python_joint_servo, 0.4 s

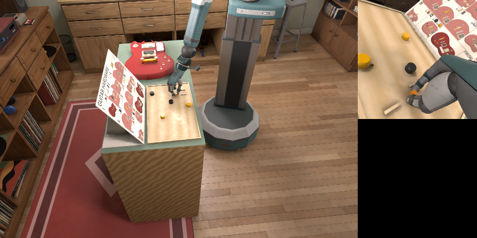R joints 32 70 89 -16 10, 589 -308 882, 7 8 -99, 76 -64 0, 0, tips 15 36 124, 16 58 124, 6 44 69. Torso joints 844. Base. Camera 1562 -25 1728, -67 -19 -72, -25 97 -2
arm.servo_j([0.561, 1.230, 1.546, -0.285, 0.175])
arm.gripper.move(0.000)
arm.move_thumb(0.015, 0.036, 0.124)
arm.move_index(0.016, 0.058, 0.124)
arm.move_middle(0.006, 0.044, 0.069)
torso.move(0.844)
base.move(0.000, 0.000, 0.000)

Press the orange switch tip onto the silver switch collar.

arm.servo_j([0.561, 1.222, 1.552, -0.284, 0.175])
arm.move_thumb(0.016, 0.048, 0.119)
arm.move_index(0.018, 0.047, 0.121)
arm.move_middle(0.006, 0.044, 0.066)
